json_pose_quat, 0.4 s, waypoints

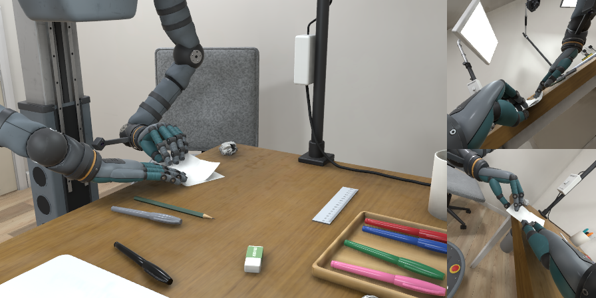R 254 -101 700, 11 27 -96, 33 90 29, 29, tips 55 104 74, 27 143 96, 4 153 102, -18 145 98, -40 123 85. L 217 41 745, 81 -30 -51, -48 18 -86, 3, tips 15 -36 125, 21 -54 126, 4 -54 126, -13 -56 122, -28 -60 109. Camera 869 -703 1085, -54 79 -30, 83 56 -2
{"right": {"position": [0.254, -0.101, 0.700], "rotation": [0.029, 0.175, 0.974, 0.142], "gripper": 0.029, "thumb": [0.055, 0.104, 0.074], "index": [0.027, 0.143, 0.096], "middle": [0.004, 0.153, 0.102], "ring": [-0.018, 0.145, 0.098], "little": [-0.040, 0.123, 0.085]}, "left": {"position": [0.217, 0.041, 0.745], "rotation": [0.282, -0.494, 0.715, -0.407], "gripper": 0.003, "thumb": [0.015, -0.036, 0.125], "index": [0.021, -0.054, 0.126], "middle": [0.004, -0.054, 0.126], "ring": [-0.013, -0.056, 0.122], "little": [-0.028, -0.060, 0.109]}}

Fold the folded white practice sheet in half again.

{"right": {"position": [0.250, -0.102, 0.694], "rotation": [0.022, 0.170, 0.977, 0.127], "gripper": 0.015, "thumb": [0.056, 0.104, 0.075], "index": [0.027, 0.142, 0.097], "middle": [0.007, 0.141, 0.114]}, "left": {"position": [0.217, 0.040, 0.746], "gripper": 0.000, "thumb": [0.016, -0.044, 0.123], "index": [0.021, -0.047, 0.125], "middle": [0.004, -0.049, 0.125], "ring": [-0.013, -0.047, 0.122], "little": [-0.028, -0.050, 0.109]}}
